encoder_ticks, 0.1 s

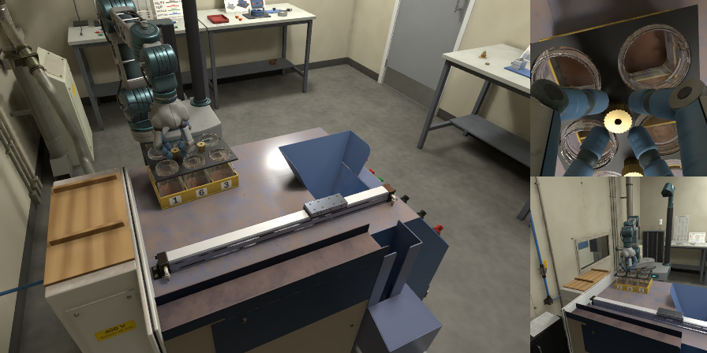R joints 33 -45 -15 122 -1 73 -114, 444 -36 138, -1 0 -100, -60 80 0, 33, tips 0 -26 157, 26 0 157, 0 26 157, -26 0 157. Torso joints 595. Base. Camera 1316 -132 696, -72 32 -62, 40 92 1
2420,1538,1881,3441,2042,2873,750,33,0,-26,157,26,0,157,0,26,157,-26,0,157,595,0,0,2048

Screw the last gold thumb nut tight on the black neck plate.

2462,1474,1902,3427,2047,2867,426,10,0,-15,157,15,0,157,0,14,157,-15,0,157,595,0,0,2048
